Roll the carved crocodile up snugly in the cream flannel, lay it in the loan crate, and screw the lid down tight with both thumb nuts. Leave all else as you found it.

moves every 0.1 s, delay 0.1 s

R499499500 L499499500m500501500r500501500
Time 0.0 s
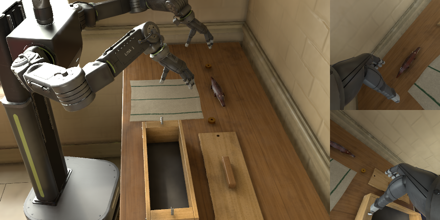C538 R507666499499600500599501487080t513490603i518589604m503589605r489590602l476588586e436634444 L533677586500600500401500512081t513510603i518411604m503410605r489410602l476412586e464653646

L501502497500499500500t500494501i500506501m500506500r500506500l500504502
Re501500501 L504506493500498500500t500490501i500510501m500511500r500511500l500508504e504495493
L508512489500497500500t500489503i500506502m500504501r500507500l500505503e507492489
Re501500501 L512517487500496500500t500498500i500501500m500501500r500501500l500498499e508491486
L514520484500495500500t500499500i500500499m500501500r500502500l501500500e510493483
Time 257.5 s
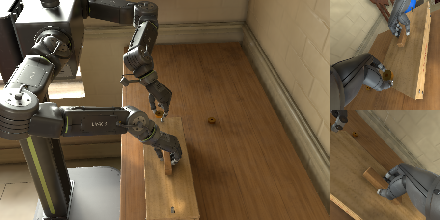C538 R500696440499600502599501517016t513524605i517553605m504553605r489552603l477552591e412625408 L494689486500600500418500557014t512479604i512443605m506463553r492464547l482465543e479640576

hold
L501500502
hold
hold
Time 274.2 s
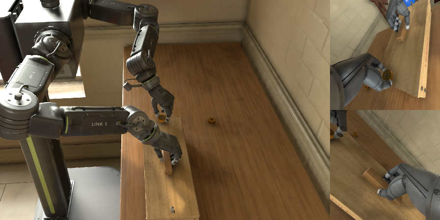C538 R499696440499600502599501517017t513524604i518553605m503553605r490552603l477552591e412625408 L495695487501600500418501558012t509477604i515442605m506463559r492465552l482466547e479644577

Lt496487498i504512497
Lt497487498i504513497
Lt498486498i503514497
Rt501523492m500497499 Li501514497
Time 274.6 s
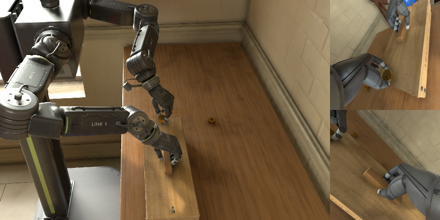C538 R499696440499600502599501517017t513524604i518553605m503553605r490552603l477552591e412625408 L495694487501600500418501558007t502473604i524445605m506463559r492465552l482466547e479644577

Lt501487498i499514497
Lt496500500i503502500
Lt494503500i504499500
Lt496504500i502498499
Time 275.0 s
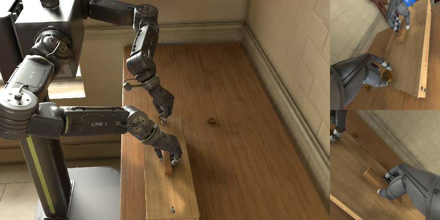C538 R499696440499600502599501517017t513524605i518553605m503553605r490552603l477552591e412625408 L495695487501600500418501558006t496473604i528446605m506463559r492465552l482466547e479644577

Lt502506500i497495500
Lt510508500i491493500
Lt515508500i486493500
Lt513504499i488497499
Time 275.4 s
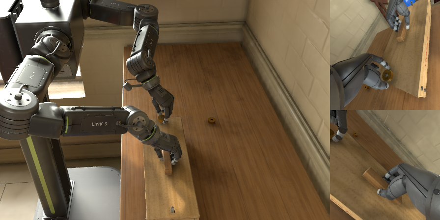C538 R499696440499600502599501517017t513524605i518553605m503553605r490552603l477552591e412625408 L495695487501600500418501558017t505480605i520439605m506463559r492465552l482466547e479644577

Lt508498499i493503499
Lt503491499i498509499
Lt501487498i500513498
Lt498489498i501512498
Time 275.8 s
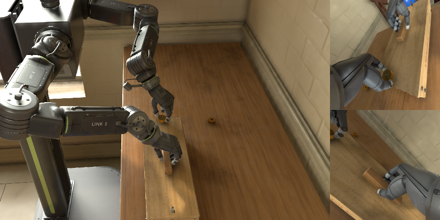C538 R499696440499600502599501517017t513524605i518553605m503553605r490552603l477552591e412625408 L495695487501600500418501558013t511477604i513441605m506463559r492465552l482466547e479644577

Li502511498
Lt497489497i503512497
Li504512497
Lt496488498i504513497
Lt496487498i504513497
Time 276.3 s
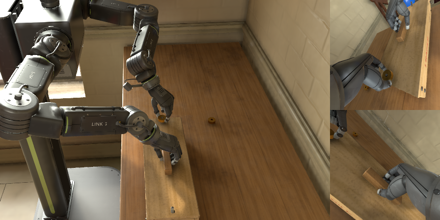C538 R499696440499600502599501517017t513524605i518553605m503553605r490552603l477552591e412625408 L495695487501600500418501558012t508477604i517442605m506463559r492465552l482466547e479644577

Lt497486498i504514497
Lt498486498i502514497
Lt500486498i500514496
Lt496498500i502503500
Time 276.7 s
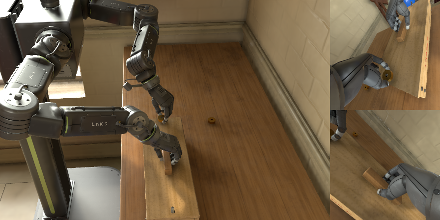C538 R499696440499600502599501517017t513524605i518553605m503553605r490552603l477552591e412625408 L495694487501600500418501558006t501473604i525445605m506463559r492465552l482466547e479644577

Lt495502500i504501500
Lt495503500i503499500
Lt499505500i499497499
Lt507507500i493493500
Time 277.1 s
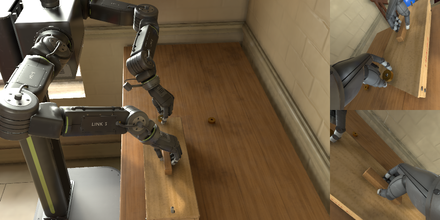C538 R499696440499600502599501517017t513524605i518553605m503553605r490552603l477552591e412625408 L495695487501600500418501558007t495474604i529445605m506463559r492465552l482466547e479644577

Lt513508500i487492500
Lt514507500i486495500
Lt510501499i491501499
Lt505493499i496507499
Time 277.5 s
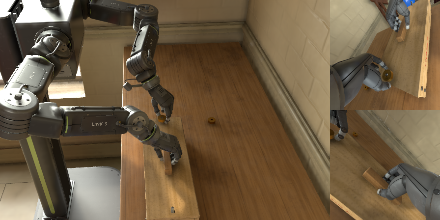C538 R499696440499600502599501517017t513524605i518553605m503553605r490552603l477552591e412625408 L495695487501600500418501558019t509482604i515437605m506463559r492465552l482466547e479644577

Lt503488498i500512498
Lt499488498i501513498
Li502512498
Lt498490498i503512498
Lt497489497i504512497
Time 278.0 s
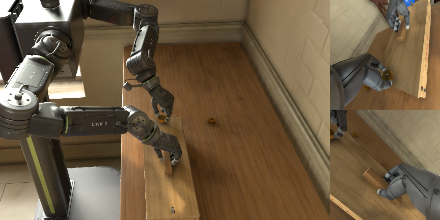C538 R499696440499600502599501517017t513524605i518553605m503553605r490552603l477552591e412625408 L495694487501600500418501558013t510477604i513441605m506463559r492465552l482466547e479644577

Lt496488498i504512497
Lt496487498i504513497
Lt497486498i504514497
Li503514497
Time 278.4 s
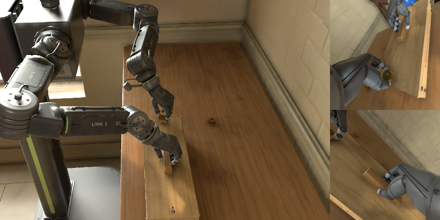C538 R499696440499600502599501517017t513524605i518553605m503553605r490552603l477552591e412625408 L495694487501600500418501558010t505475604i519442605m506463559r492465552l482466547e479644577

Lt500486498i501515496
Lt496498500i503505499
Lt495500500i502502499
Lt495503500i503499500
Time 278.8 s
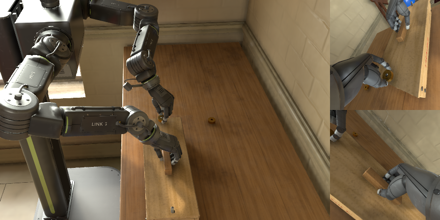C538 R499696440499600502599501517017t513524605i518553605m503553605r490552603l477552591e412625408 L495694487501600500418501558005t498472604i527446605m506463559r492465552l482466547e479644577

Lt498504500i501498500
Lt504507500i496495500
Lt511508500i489493500
Lt515507500i486493500
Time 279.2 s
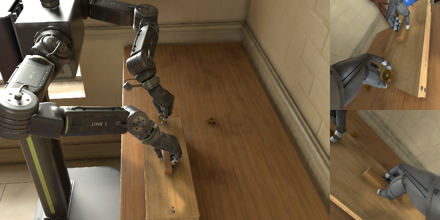C538 R499696440499600502599501517017t513524605i518553605m503553605r490552603l477552591e412625408 L495695487501600500418501558012t498477604i526442605m506463559r492465552l482466547e479644577

Rt502523492m500497500r500495498 Lt512503500i489498500
Lt507496499i494504499
Lt503490498i499511498
Lt501487498i500513498
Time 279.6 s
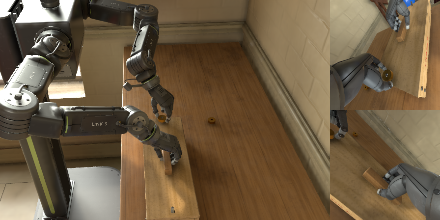C538 R499696440499600502599501517017t513524605i518553605m503553605r489551603l477552591e412625408 L495695487501600500418501558015t512479604i513440605m506463559r492465552l482466547e479644577

Lt498489498i501512498
Li502512498
Lt498489497i504512497
L499500501t497489497i505512497
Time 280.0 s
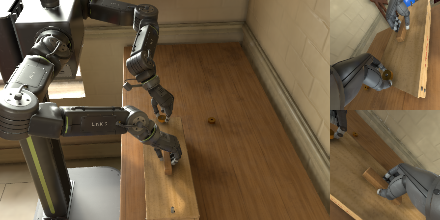C538 R499696440499600502599501517017t513523605i518553605m503553605r489551603l477552591e412625408 L495694487501600500418501558013t510477604i514441605m506463559r492465552l482466547e479644577

Lt496488498i505513497
Lt496487498i504514497
Lt497486498
Lt499486498i501514496
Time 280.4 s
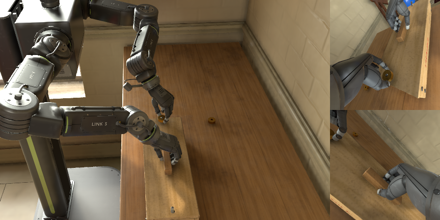C538 R499696440499600502599501517017t513523605i518553605m503553605r489551603l477552591e412625408 L495695487501600500418501558009t502474604i522444605m506463559r492465552l482466547e479644577

Lt501486498i499514496
Lt496499500i503503500
Lt495502500i504500500
Lt496503500i503499500
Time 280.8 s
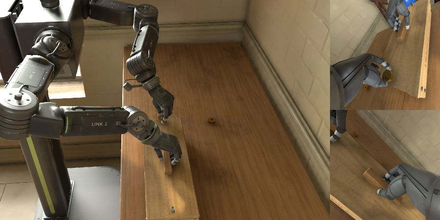C538 R499696440499600502599501517017t513523605i518553605m503553605r489551603l477552591e412625408 L495695487501600500418501558006t496473604i528446605m506463559r492465552l482466547e479644577

Lt501506500i498496499
Lt509508500i492493500
Lt514508500i486492500
Lt514506500i487495500
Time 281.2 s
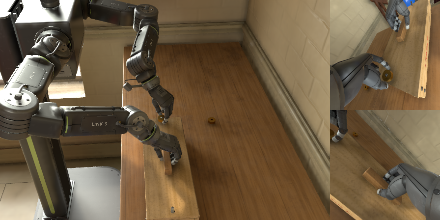C538 R499696440499600502599501517017t513523605i518553605m503553605r489551603l477552591e412625408 L495695487501600500418501558016t503480604i521439605m506463559r492465552l482466547e479644577

Lt509499499i492501499
Lt504492499i497509499
Rt501523492m500497498r500496499 Lt501487498i500513498
Lt498488498i501512498
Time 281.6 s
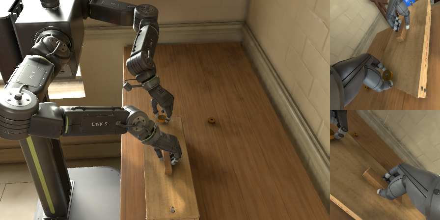C538 R499696440499600502599501517017t513523605i518553605m503553605r489551603l477552591e412625408 L495695487501600500418501558013t510478604i512441605m506463559r492465552l482466547e479644577

Li502512498
hold
Lt498489497i503512497
Li504512497
hold
Lt498488498i503512497
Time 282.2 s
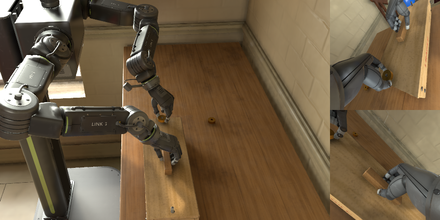C538 R499696440499600502599501517017t513523605i518553605m503553605r489551603l477552591e412625408 L495695487501600500418501558012t508477604i516442605m506463559r492465552l482466547e479644577

Lt498488498
hold
Lt498500500i502501500
Lt497503500i503499500
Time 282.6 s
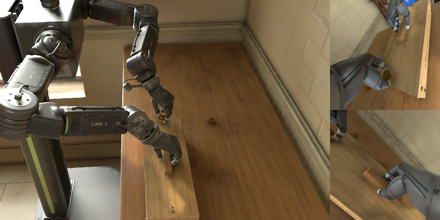C538 R499696440499600502599501517017t513523605i518553605m503553605r489551603l477552591e412625408 L495695487501600500418501558011t505476604i519442605m506463559r492465552l482466547e479644577

Lt497504500i503497500
Lt499504500i500497499
Lt503504500i496497500
Lt507503500i493497500
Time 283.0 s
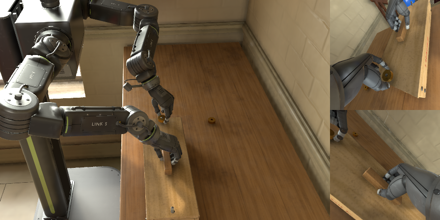C538 R499696440499600502599501517017t513523605i518553605m503553605r489551603l477552591e412625408 L495695487501600500418501558017t503480604i521439605m506463559r492465552l482466547e479644577

Rt500523492m501497499r501495498 Lt508502500i492498500
Lt506499499i494502499
Lt504493499i498507499
Lt502488498i500512498
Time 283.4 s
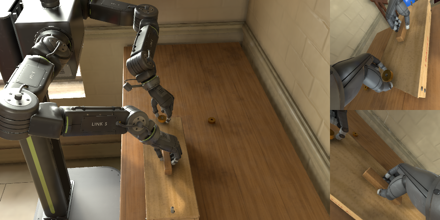C538 R499696440499600502599501517017t513523605i518553605m503553605r489551603l477552591e412625408 L495695487501600500418501558018t511481604i512438605m506463559r492465552l482466547e479644577

Lt501487498i501512498
Lt499489498i502511498
Lt498489498
hold
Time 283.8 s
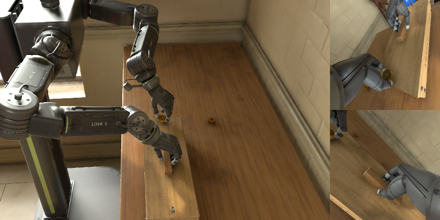C538 R499696440499600502599501517017t513523605i518553605m503553605r489551603l477552591e412625408 L495695487501600500418501558013t510478604i513442605m506463559r492465552l482466547e479644577

hold
Li502511497
Lt499489497
hold
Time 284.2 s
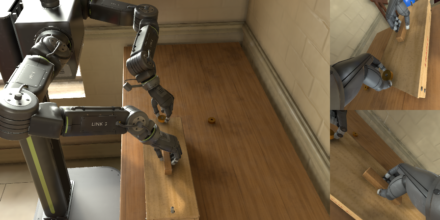C538 R499696440499600502599501517017t513523605i518553605m503553605r489551603l477552591e412625408 L495695487501600500418501558013t509478604i514442605m506463559r492465552l482466547e479644577

Li502511497
hold
Lt502493498i501507498
Lt501500500i500500499
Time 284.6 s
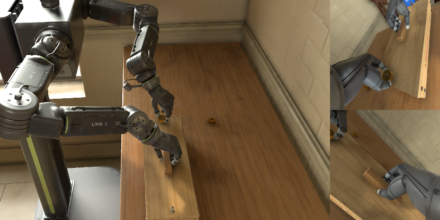C538 R499696440499600502599501517017t513523605i518553605m503553605r489551603l477552591e412625408 L495695487501600500418501558013t508478604i515442605m506463559r492465552l482466547e479644577

Lt500505500i500495500
hold
Lt501504500i499497500
Lt503502500i498499500
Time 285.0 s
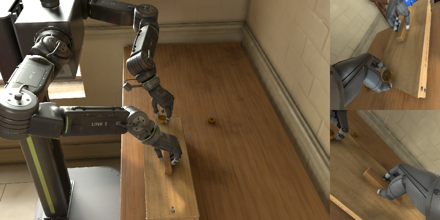C538 R499696440499600502599501517017t513523605i518553605m503553605r489551603l477552591e412625408 L495695487501600500418501558019t508482604i515438605m506463559r492465552l482466547e479644577

Li497499500
Lt499500500i501500500
Lt501500500i500501500m500500502r500500501l500500501
Lt502501501i499501501m499501504r500500502
Ll500500501
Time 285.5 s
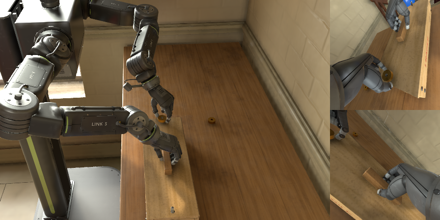C538 R499696440499600502599501517017t513523605i518553605m503553605r489551603l477552591e412625408 L495695487501600500418501558020t511484604i513438605m505463562r492465554l482466548e479644577

Lt502495500i499503500r500501502l501502502
Li500506500
Rt500522492 Lt500494500i500506500
Lt500496500i500505500l500500501
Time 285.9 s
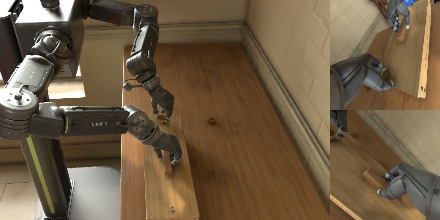C538 R499696440499600502599501517017t513523605i518553605m503553605r489551603l477552591e412625408 L495695487501600500418501558014t513479605i513441606m505464563r492466555l482468550e479644577

Lt500499500i500503499
Lt501495498i501507498m500500499r500500499l500499500
Lt501492497i502511497m500500497r500500497l501500498
Lt501492498i501510498l501500498
Lm500500497l501500498
Lm500500497r500500498l500500498
Lr500500498l500500498
Lm500500497r500500498l500500498
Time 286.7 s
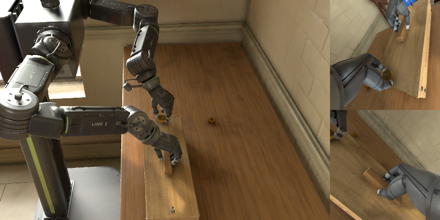C538 R500696440499600502599501517017t513523605i518553605m503553605r489551603l477552591e412625408 L495695487501600500418501558013t513478604i513442605m505464558r492466552l482467547e479644577

hold
Lm500500497r500500498l500500498
hold
hold
Lm500499499r500499498l500499499
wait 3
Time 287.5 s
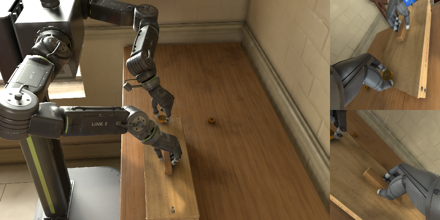C538 R500696440499600502599501517017t513523605i518553605m503553605r489551603l477552591e412625408 L495695487501600500418501558013t513478604i512442605m505462553r492465547l482465543e479644577

hold
Lm500499499r499499499l500499499
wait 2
Lt501495499i501505499m500501501r500501501l500501501
Lt500504500i500496500m500501502r501501502l500501502
Lt500505500i500495500m500501503r501501503
Li499496500l501500502
Lt501502500m500500502r500500502
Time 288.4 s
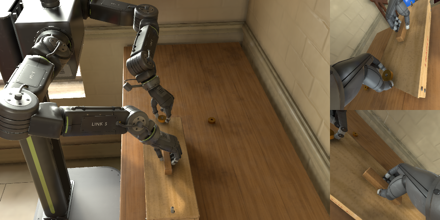C538 R499696440499600502599501517017t513523605i518553605m503553605r489551603l477552591e412625408 L495695487501600500418501558020t513483604i512438605m505463555r492466550l482466545e479644577

Lt502501500m500500502l501500502
Lt502499500i500501500
Lt501495500i500505500r500500501
Lt500490499i501510499m500500501
Lt500487498i502514498
Lt497489498
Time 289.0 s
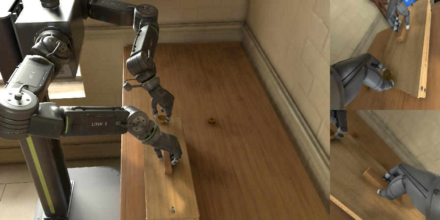C538 R499696440499600502599501517017t513523605i518553605m503553605r489551603l477552591e412625408 L495695487501600500418501558013t514478604i512441605m505463557r492466551l482466547e479644577

Lr500500501
Lt496490497i503512497m500499501
Lt495489497i504512497l500500501
Lt495488498i505513497
